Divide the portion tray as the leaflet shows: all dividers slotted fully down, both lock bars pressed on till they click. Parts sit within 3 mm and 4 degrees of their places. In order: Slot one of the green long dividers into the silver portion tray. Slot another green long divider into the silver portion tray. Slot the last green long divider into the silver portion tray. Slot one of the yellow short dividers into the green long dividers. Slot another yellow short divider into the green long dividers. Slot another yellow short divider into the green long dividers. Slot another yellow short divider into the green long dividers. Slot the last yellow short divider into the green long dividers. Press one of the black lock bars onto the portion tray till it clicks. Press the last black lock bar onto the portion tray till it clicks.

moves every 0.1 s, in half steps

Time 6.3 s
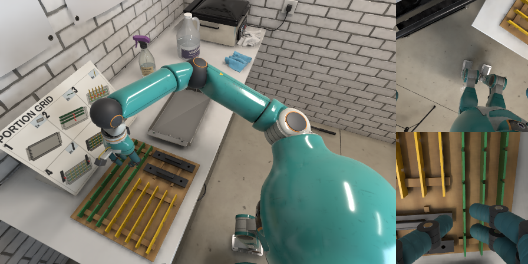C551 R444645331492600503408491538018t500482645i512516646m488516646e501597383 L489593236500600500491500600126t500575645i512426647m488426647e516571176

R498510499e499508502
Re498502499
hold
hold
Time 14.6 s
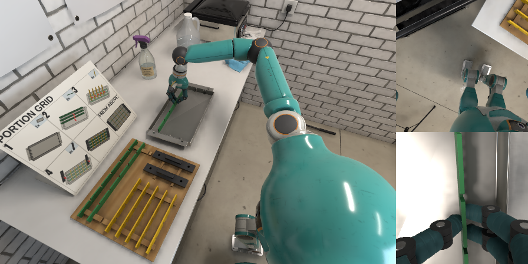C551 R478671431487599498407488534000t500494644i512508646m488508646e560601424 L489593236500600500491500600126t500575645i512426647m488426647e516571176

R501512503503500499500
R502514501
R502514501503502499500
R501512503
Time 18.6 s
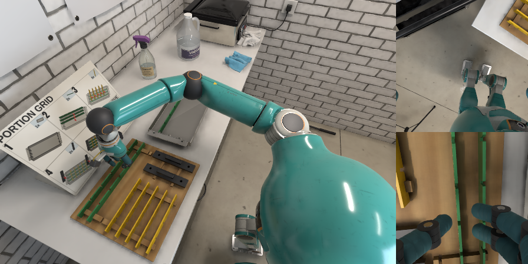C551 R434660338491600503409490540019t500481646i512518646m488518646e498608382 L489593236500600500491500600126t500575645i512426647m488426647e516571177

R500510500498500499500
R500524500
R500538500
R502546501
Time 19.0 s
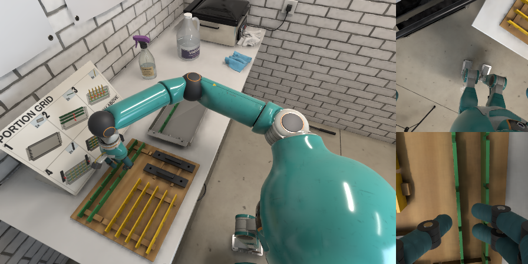C551 R434664338491600503409491540019t500481646i512518646m488518646e498611383 L489593236500600500491500600126t500575645i512426647m488426647e516571177

R502542501
R499534502
R500524500
R500518500
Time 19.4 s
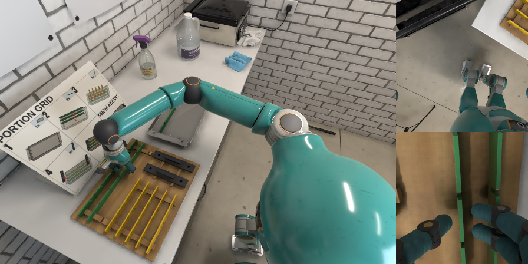C551 R434672339491600503409491540019t500481646i512518646m488518646e497615383 L489593236500600500491500600126t500575645i512426647m488426647e516571177

R500510500
hold
hold
hold
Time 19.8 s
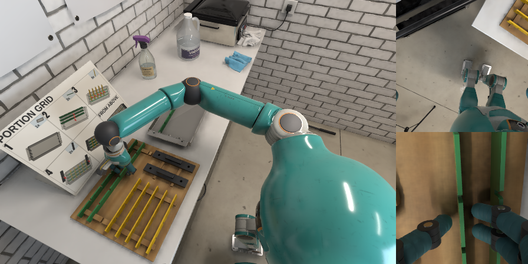C551 R434673339491600503409491540019t500481646i512518646m488518646e497615383 L489593236500600500491500600126t500575645i512426647m488426647e516571177

Rt500506500i500496501m500496501
hold
Rt500506499i500496500m500496500
Rt500506500i500494500m500494500
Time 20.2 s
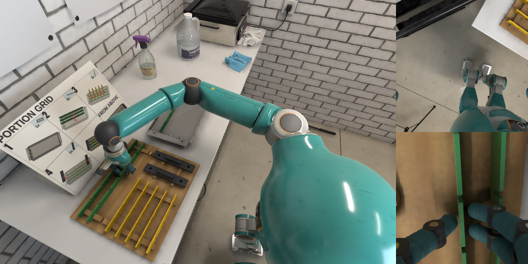C551 R434673339491600503409491540009t500487645i512514647m488514647e497615383 L489593236500600500491500600126t500575645i512426647m488426647e516571177

Rt500505500i500494500m500494500
Rt500505500i500495500m500495500
Rt500505500i500494500m500494500
Rt500505498i500495498m500495498
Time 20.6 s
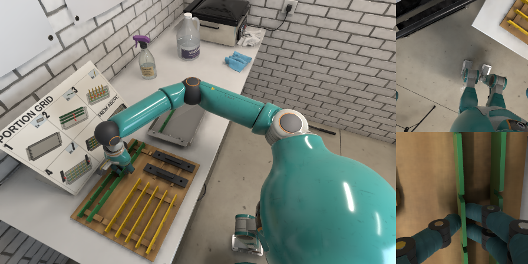C551 R434673339491600503409491540001t500491646i512509648m488509648e497615383 L489593236500600500491500600126t500575645i512426647m488426647e516571177

Rt500516491i500487494m500487494
Rt500526483i500480489m500480489
R500494500t500529481i500478488m500478488
R500482500i500477488m500477488
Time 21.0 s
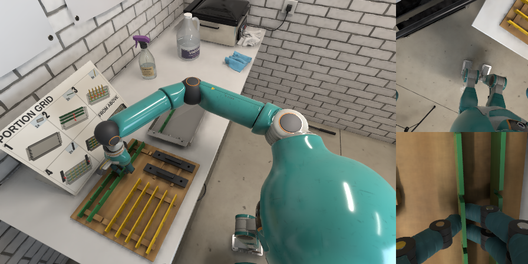C551 R434673339491600503409491540000t500493645i512508647m488508647e497615383 L489593236500600500491500600126t500575645i512426647m488426647e516571177

R500466500
R500454500
R500454500e500472496
R500464500
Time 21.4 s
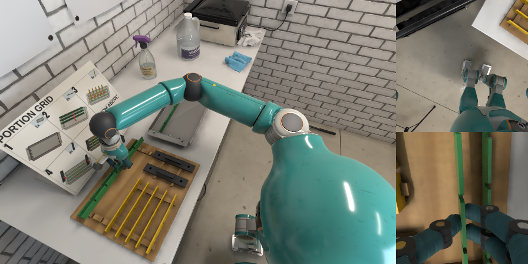C551 R434663339491600503409491540000t500493645i512508647m488508647e498611383 L489593236500600500491500600126t500575645i512426647m488426647e516571176

R500476500
hold
hold
hold
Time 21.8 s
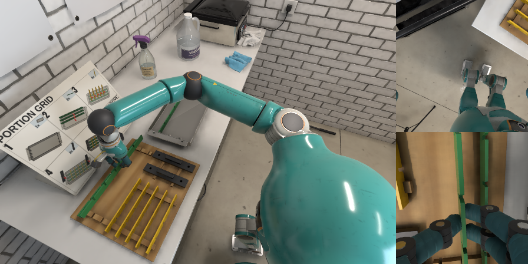C551 R434661339491600503409491540000t500493645i512508647m488508647e498609383 L489593236500600500491500600126t500575645i512426647m488426647e516571176

R507488511
R517476526
R530474548
R543478569
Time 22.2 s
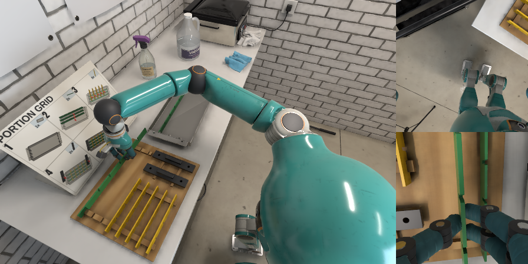C551 R439657346491600503409491540000t500493645i512508647m488508647e501607388 L489593236500600500491500600126t500575645i512426647m488426647e516571176

R557482589498498499500
R564484600e577484582
R566486604499498502500
R567488602499498502500
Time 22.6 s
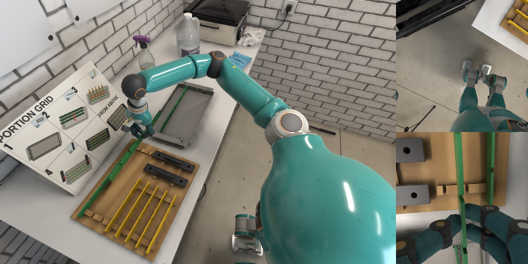C551 R452654368490599502408490539000t500493645i512508647m488508647e518605406 L489593236500600500491500600126t500575645i512426647m488426647e516571176

R565492603
R564492607500498500500
R564492607499496502500
R564492607
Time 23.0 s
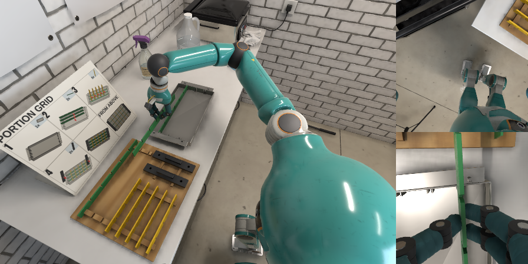C551 R466652392488599501408489537000t500493645i512508647m488508647e539603419 L489593236500600500491500600126t500575645i512426647m488426647e516571176

R567500607498498499500
R566510604497498501500
R567518600499498502500
R565524591
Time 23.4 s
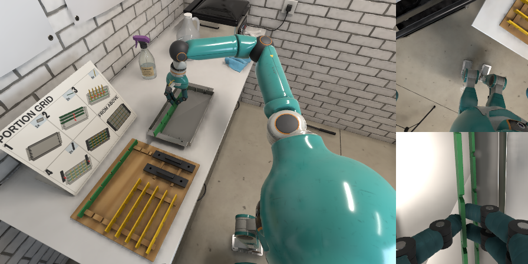C551 R481655414488599499407489535000t500493645i512508647m488508647e560599423 L489593236500600500491500600126t500575645i512426647m488426647e516571176

R555532576500498500500
R542538559
R527538537
R513534517
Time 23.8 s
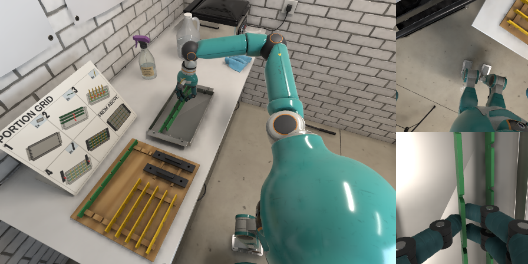C551 R489663425488599499407489535000t500493645i512508647m488508647e570597423 L489593236500600500491500600126t500575645i512426647m488426647e516571176

R506520506
R502506501501500503500
hold
R500500500500500500500
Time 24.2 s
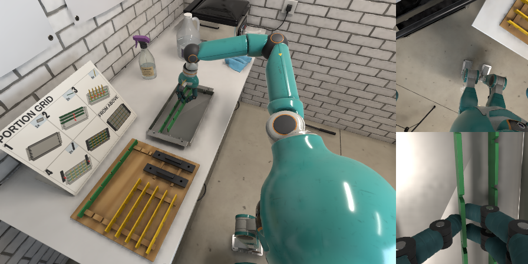C551 R489664426486599499407487535000t500493645i512508647m488508647e571596423 L489593236500600500491500600126t500575645i512426647m488426647e516571176

hold
R498504499
R500508500
R501512498
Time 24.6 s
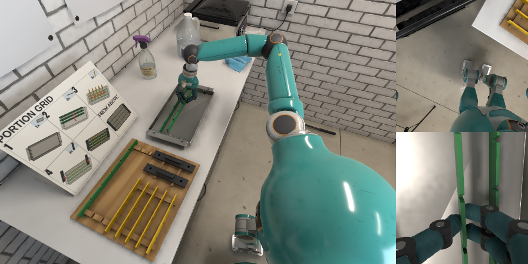C551 R489665426487599499407488535000t500493645i512508647m488508647e571596423 L489593236500600500491500600126t500575645i512426647m488426647e516571176

R501512498
R500512500
R500510500
R500510500
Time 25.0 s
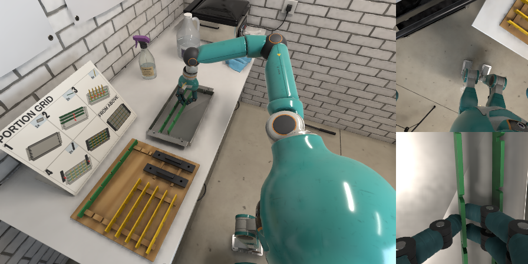C551 R489668426487599499407488535000t500493645i512508647m488508647e571597423 L489593236500600500491500600126t500575645i512426647m488426647e516571176

R500510500499500502500t500527483i500477487m500477487
R501510505
R503508506
R502508504
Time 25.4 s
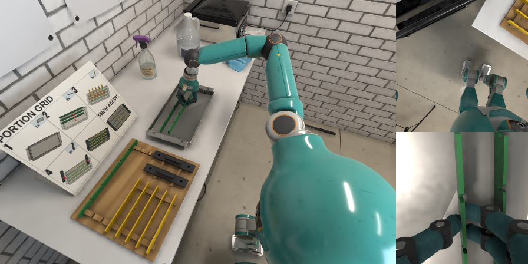C551 R489670426486599499407487535000t500493645i512508646m488508646e571597423 L489593236500600500491500600126t500575645i512426647m488426647e516571176

R500510500501500498500
R500512500504500498500
R500512500
R500510500
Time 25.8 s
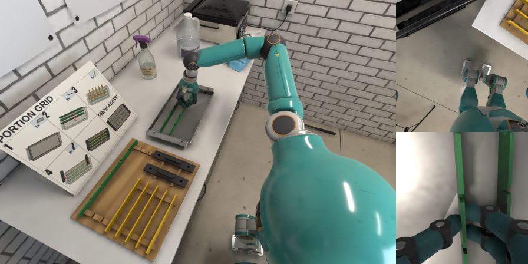C551 R489672426487599500407488535000t500493645i512508646m488508646e570597423 L489593236500600500491500600126t500575645i512426647m488426647e516571176

R501510498503500499500
R499512497
R499510497
R500510500
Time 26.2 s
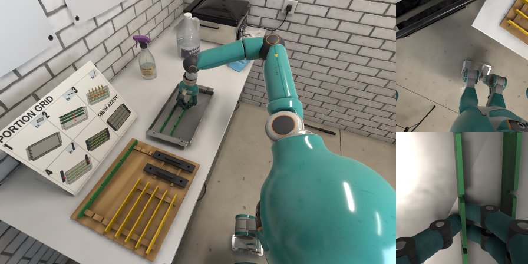C551 R489675426487599502407488534000t500493645i512508646m488508646e569597423 L489593236500600500491500600126t500575645i512426647m488426647e516571176

R500510500
hold
R500508500501500498500
hold
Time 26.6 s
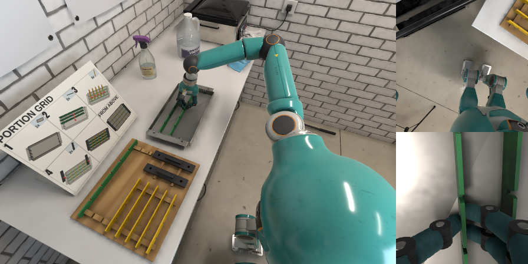C551 R489675426487599502407487534000t500493645i512508646m488508646e569598423 L489593236500600500491500600126t500575645i512426647m488426647e516571176

hold
Rt500516492i500487494m500487494
R500506500t500502500i500499500m500499500
R500504500t500499500i500501500m500501500
R500500500t500497500i500502500m500502500
R498484496t500496499i500503499m500503499
R492460490t500493500i500506500m500506500
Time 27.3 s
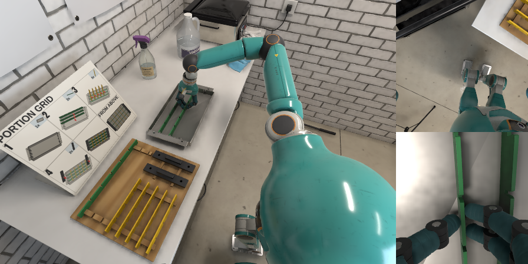C551 R489672425488599502407488534005t500489645i512511646m488511646e569597423 L489593236500600500491500600126t500575645i512426647m488426647e516571176

R480442474t500491500i500508500m500508500
R465436454i500506500m500506500
R442440429
R427450411501502498500e416518497
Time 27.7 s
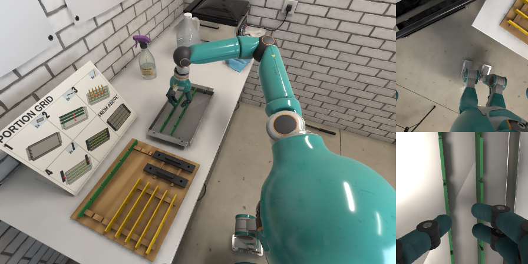C551 R480659413488599502407488535020t500481645i512518646m488518646e563599423 L489593236500600500491500600126t500575645i512426647m488426647e516571177

R420462400
R417470396501502498500
R418484394499504497500
R417488396
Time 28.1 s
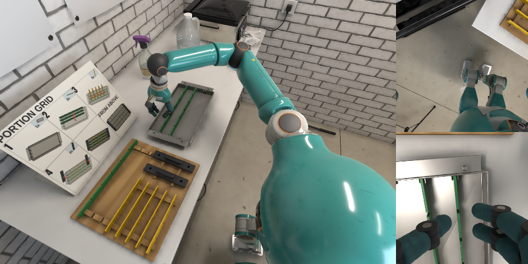C551 R462654390490599503408489537020t500481645i512518646m488518646e539603419 L489593236500600500491500600126t500575645i512426647m488426647e516571176

R416492395500502500500
R417492393500502500500e394504435
R417494393
R417496396500502500500
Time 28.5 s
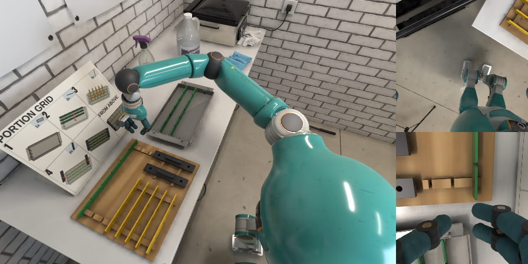C551 R444652367491600503408490538020t500481645i512518646m488518646e516605405 L489593236500600500491500600126t500575645i512426647m488426647e516571176

R420502400
R424508404500502500500
R436516416500502500500
R449524433e454504424
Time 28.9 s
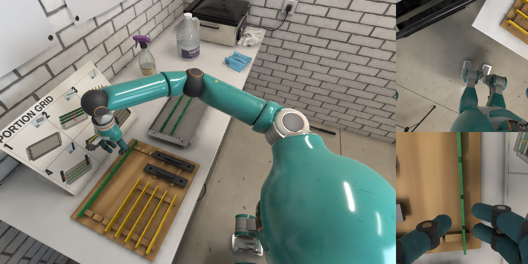C551 R429654347492600503409492539020t500481645i512518646m488518646e499607384 L489593236500600500491500600126t500575645i512426647m488426647e516571176

R469530458
R483532478
R492524493500500500500
hold
